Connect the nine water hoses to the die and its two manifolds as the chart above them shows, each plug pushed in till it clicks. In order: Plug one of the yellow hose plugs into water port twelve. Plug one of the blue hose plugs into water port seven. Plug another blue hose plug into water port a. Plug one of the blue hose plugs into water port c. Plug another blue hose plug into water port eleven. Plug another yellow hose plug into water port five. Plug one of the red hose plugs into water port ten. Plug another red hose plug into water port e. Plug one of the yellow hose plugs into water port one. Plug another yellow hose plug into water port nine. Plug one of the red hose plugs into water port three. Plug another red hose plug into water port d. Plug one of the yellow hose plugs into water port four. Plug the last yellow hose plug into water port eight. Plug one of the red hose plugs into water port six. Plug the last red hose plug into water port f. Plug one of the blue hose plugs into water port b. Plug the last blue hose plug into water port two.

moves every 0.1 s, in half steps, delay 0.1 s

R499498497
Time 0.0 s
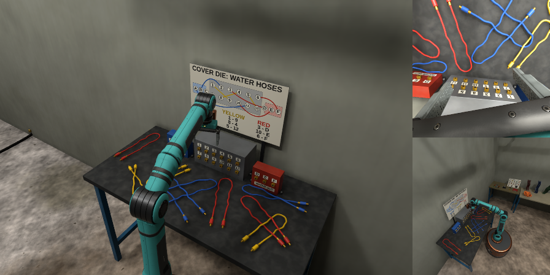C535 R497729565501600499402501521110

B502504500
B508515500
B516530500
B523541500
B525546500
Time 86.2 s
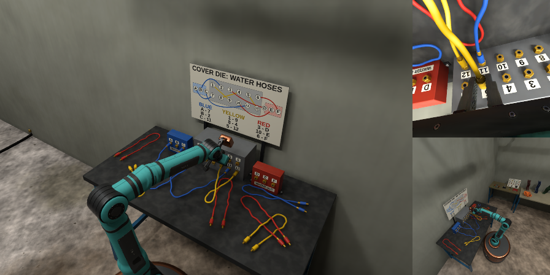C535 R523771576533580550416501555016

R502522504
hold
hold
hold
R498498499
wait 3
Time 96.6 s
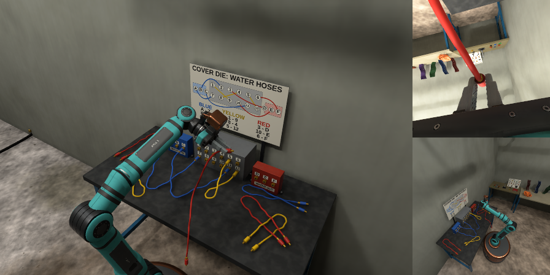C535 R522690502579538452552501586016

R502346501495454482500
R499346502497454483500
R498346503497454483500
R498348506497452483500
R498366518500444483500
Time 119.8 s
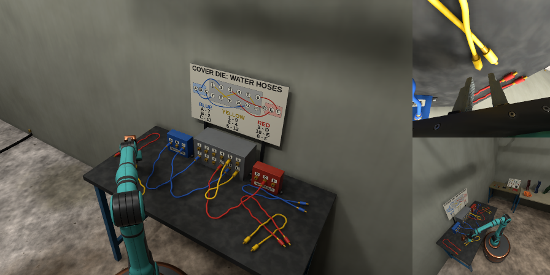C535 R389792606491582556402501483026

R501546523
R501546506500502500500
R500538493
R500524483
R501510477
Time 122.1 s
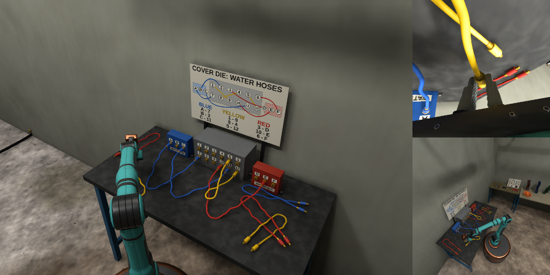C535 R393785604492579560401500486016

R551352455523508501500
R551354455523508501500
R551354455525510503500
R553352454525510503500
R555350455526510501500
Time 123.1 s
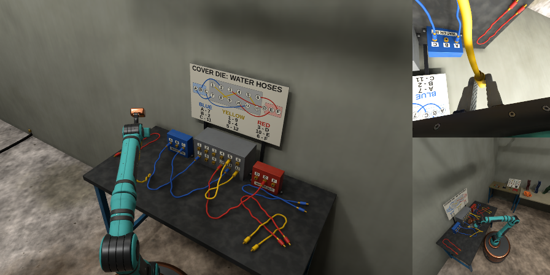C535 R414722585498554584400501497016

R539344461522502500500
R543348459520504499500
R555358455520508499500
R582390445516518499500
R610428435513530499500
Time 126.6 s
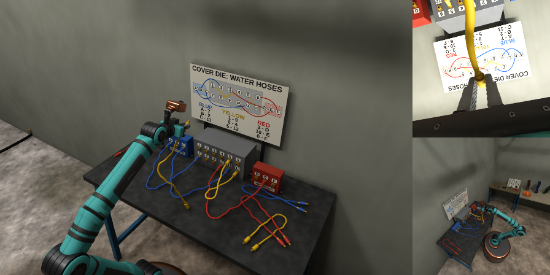C535 R476690549552534579416501554016

hold
hold
hold
hold
hold
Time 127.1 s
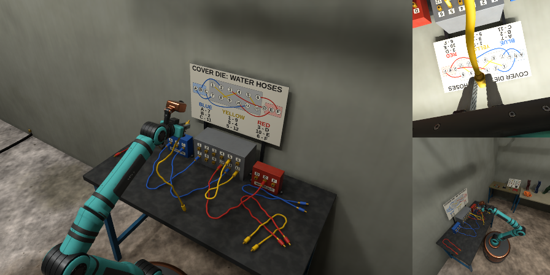C535 R476690549552534579416501554016

R501522513495500504500
R502548526489500509500
R504580544481500514500
R505600557475500515500
R505612564474500516500
R504616568473500518500
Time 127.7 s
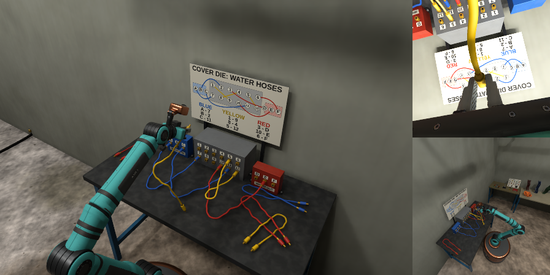C535 R477704556549546574416501555016

R505616571473500518500
R506612577474500516500
R505606581478500514500
R506604587482500512500
R505604588482498512500
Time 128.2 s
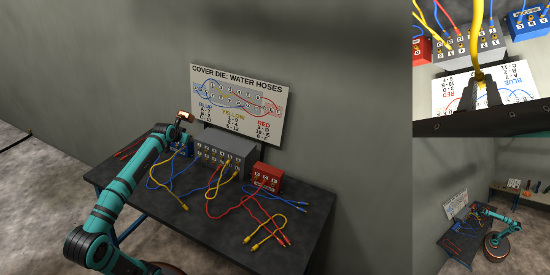C535 R478726571543563565416501555016

R505604588482498512500
R502602589482498512500
R500600588482500512500
R502596586482500512500
R499590582483500510500
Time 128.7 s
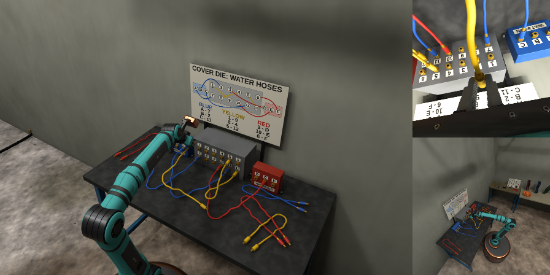C535 R479749590537574556416501554016

R501584569487500508500
R503580553491500506500
R505572535495500504500
R507562522
R507550515
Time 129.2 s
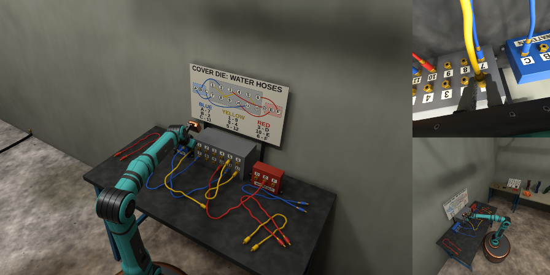C535 R480768605532581549416501554016

R506536509
R502520504
hold
hold
hold
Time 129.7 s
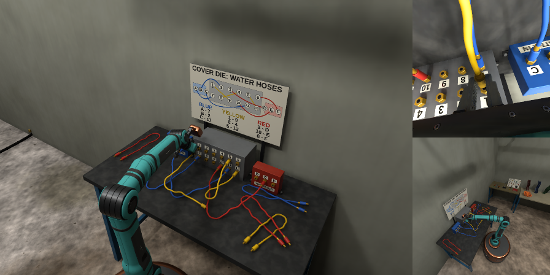C535 R481775607532581549416501554016

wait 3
R499496497
hold
hold
R503496502
R504496508
R506498512
R508498513
R508498510
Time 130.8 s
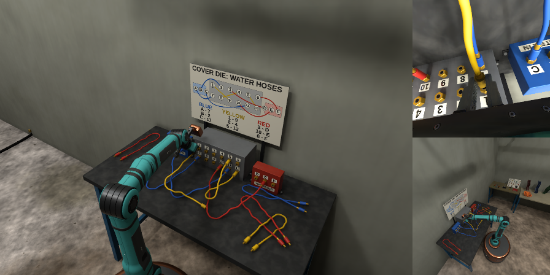C535 R481775608532581549416501554016

R509496508
R504496505
hold
hold
hold
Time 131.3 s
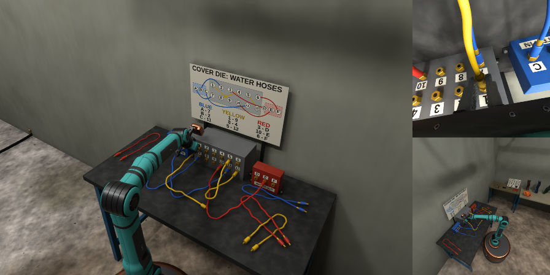C535 R483775610532581549416501554016

R503498502
R505498506
R508498510
R509498511500500500500
R509498511
R508498513
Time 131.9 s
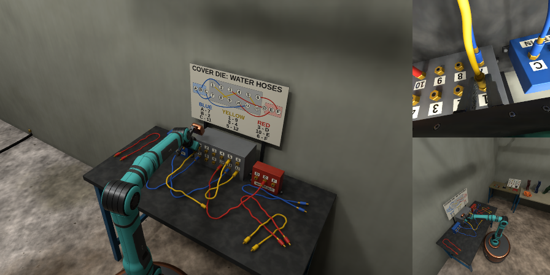C535 R483775611532582548416501554016

hold
R508498510
hold
hold
R500498500
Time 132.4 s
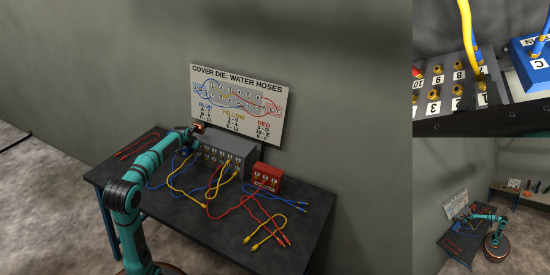C535 R484775612532582548416501554016

R499498497501500498519
R498498496
hold
hold
R498492496
R494476488
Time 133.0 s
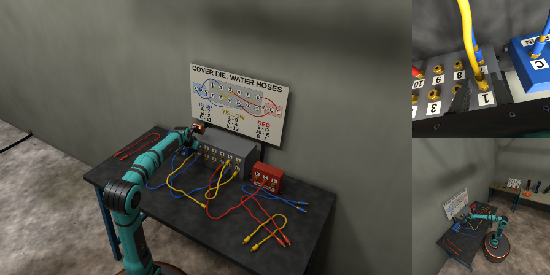C535 R484775612532582548416501554035

R490458476500504500500
R491448446503520499500
R496454417504540498500
R507476395505560496500
R515498386505570493500
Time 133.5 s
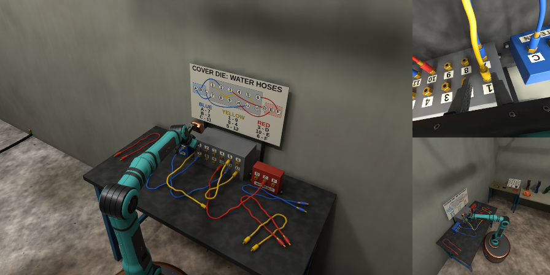C535 R483768605537581546421501562035

R518518382505576493500
R519524377503578492500
R517530373503578492500
R516534370501578491500
R516536368500578490500
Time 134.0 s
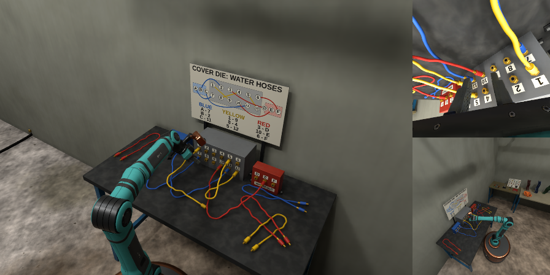C535 R486771579559578523464500593035

R516536368498580492500
R515534369497580491500
R513532368496580492500
R512526370496578492500
R510524373496576492500
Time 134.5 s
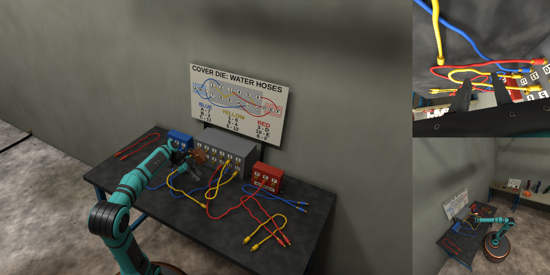C535 R489778552566574486521500598035

R507528388495568494500
R503538407493558495500
R501544438495540497500
R501546467
R499532487
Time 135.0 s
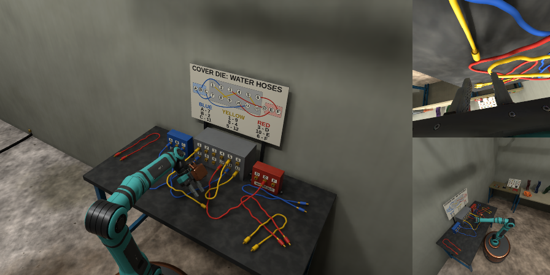C535 R491785529556571456562500578035

hold
R499504497
hold
hold
hold
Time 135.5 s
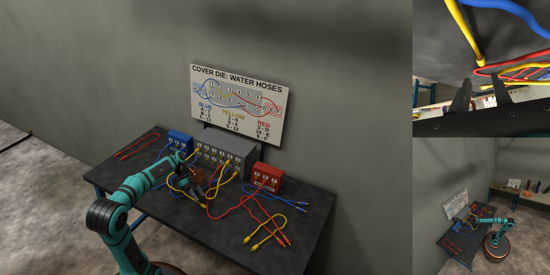C535 R491790528554570453565500576035

R506512495500502500500
R513524492
R520538489
R520542489500502500500
R514540490
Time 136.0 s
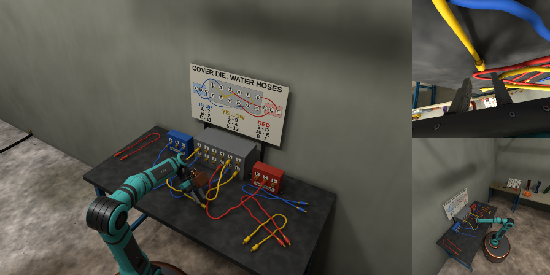C535 R493795527554570453566501575035

R510536492
R503530495
R501524498
R498516499
hold
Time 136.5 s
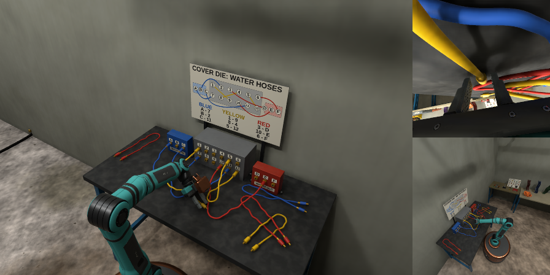C535 R495801526553570452566501575035

hold
R499500497500500500464
hold
hold
hold
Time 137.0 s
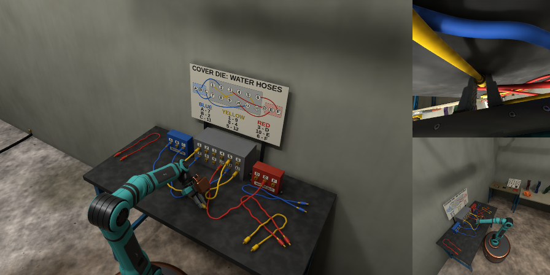C535 R495802526554570452566501575017

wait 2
R488496511
R471490524
R457472538
R451448544500498500500
R467418545500488500500
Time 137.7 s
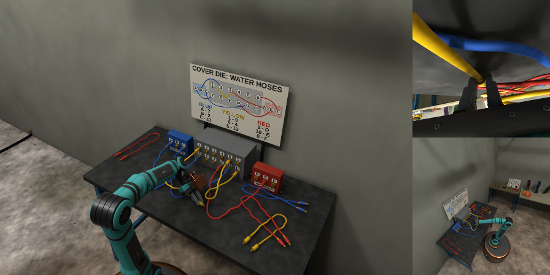C535 R490800530554569452566501575016

R489398544500474500500
R508404549500460500500
R517424556498448499500
R519454564499440497500
R520474570499436497500
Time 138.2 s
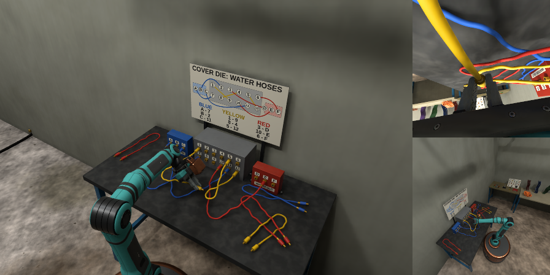C535 R489782542564569466546502589016

R520488570501436498500
R520498570501436498500
R519504571503436499500
R517506570503434499500
R517506570503434499500
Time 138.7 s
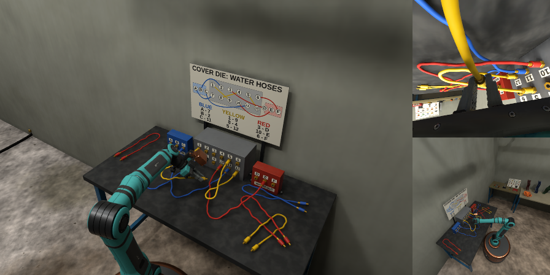C535 R494781557573569498501502600016

R516504569503434499500
R517502567503436499500
R515500566503436499500
R515498566503436499500
R512494564503436499500
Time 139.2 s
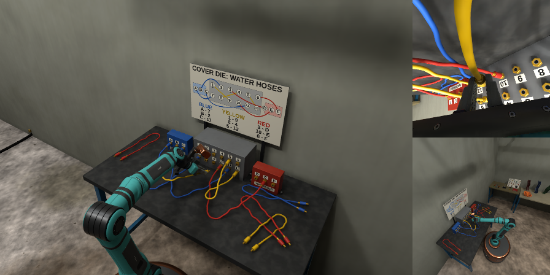C535 R497782573566569531456502590016

R510488563503436499500
R508486559503440499500
R510496556503446499500
R512514550503456499500
R514534539503470499500
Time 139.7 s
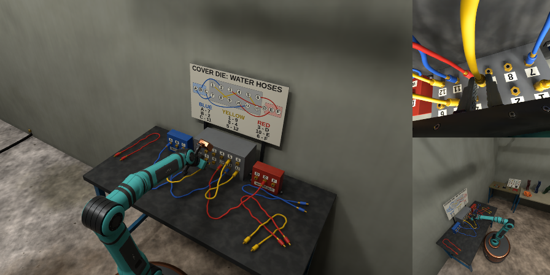C535 R500782587545569557420501560016

R512546528503484499500
R509544516
R506536509
R502522504
hold
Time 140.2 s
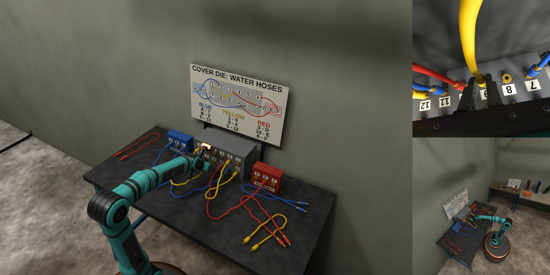C535 R502790592541568561416501554016

hold
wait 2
R502498504
R508496510503500499500
R510496514
R510498514
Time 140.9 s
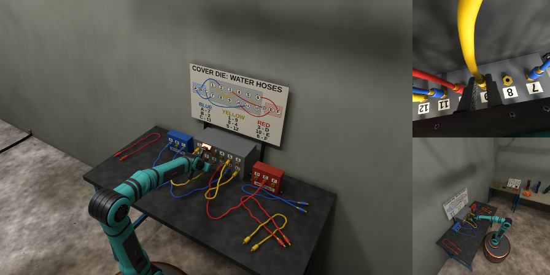C535 R502791593541568561416501554016

R506498512
R505496511
R503496507
hold
hold
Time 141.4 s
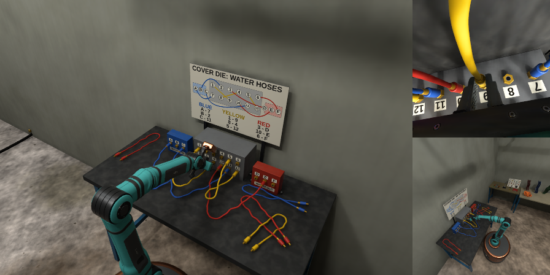C535 R504791595541567562416501555016

hold
R503498502
R505498506
R506498509
R508498510
R509498511
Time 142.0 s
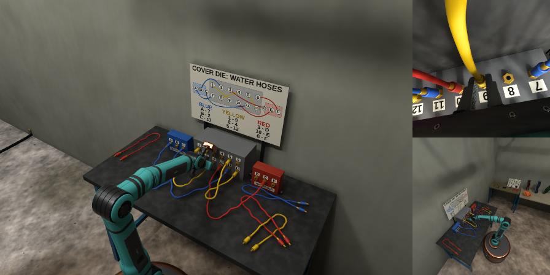C535 R505791596541567562416500554016

R508498510
R508498510
hold
hold
hold
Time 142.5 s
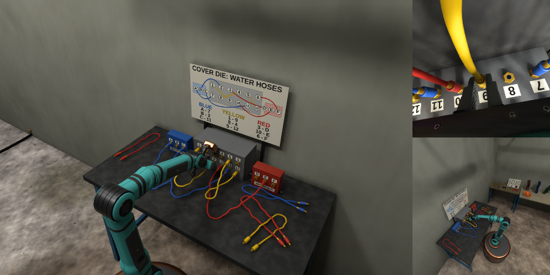C535 R506790598540568561416501555016

hold
R501498498
R499498497501498498519
hold
R498498496
hold
R497494493
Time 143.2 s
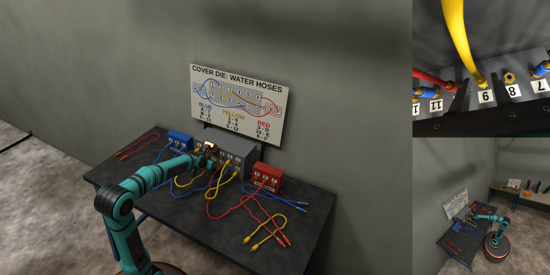C535 R506791598540567562416501554035

R494480488
R491460477500504500500
R495436448500514500500
R502422416499524502500
R512414387497538501500
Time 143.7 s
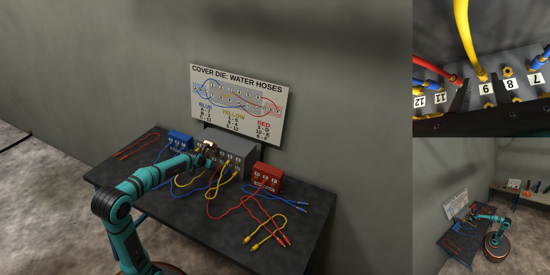C535 R505786594542567561417501556035

R522416369496548502500
R531422359495558504500
R540430353495562504500
R553444349495566504500
R567458347497570505500
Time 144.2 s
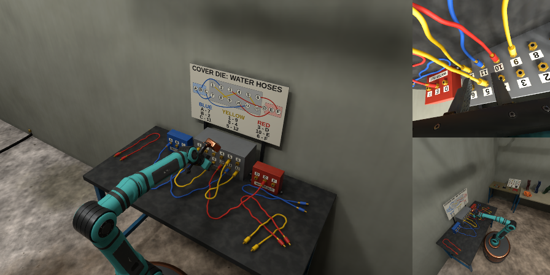C535 R509769567558570543440500580035

R584478354497572505500
R599496359495574507500
R610514372495572507500
R618528382497572508500
R619538390498568506500
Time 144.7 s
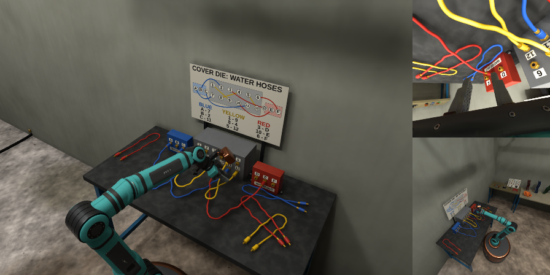C535 R527765537567573509487500599035

R622546397498568506500
R621550401498566506500
R621550401500566507500
R621548399500566507500
R620542396501566506500
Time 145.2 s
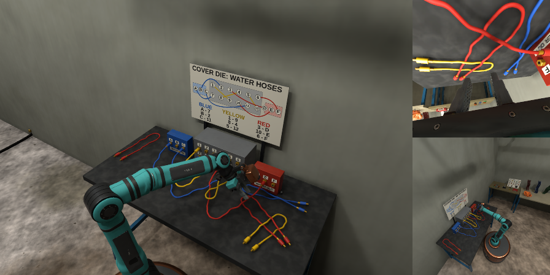C535 R552774515559577478535500594035

R617534394501568506500
R614528391504568505500
R610520389504568505500
R603516389504566505500
R587522402502558504500
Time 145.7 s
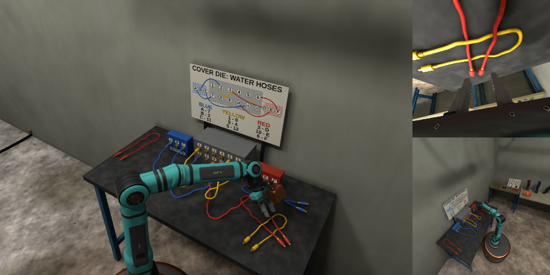C535 R577782492539581455575500566035

R568530418502548501500
R542538446502530501500
R520540470500516500500
R505528489
hold
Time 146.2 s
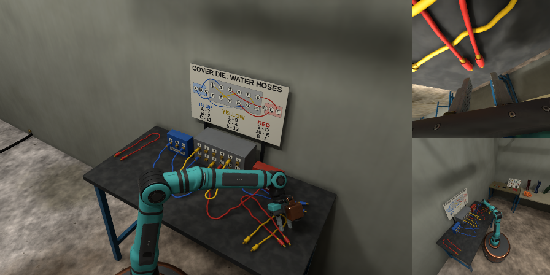C535 R590788477522583448592501539035

hold
hold
hold
R503512492504498501496
R507526486509498504500
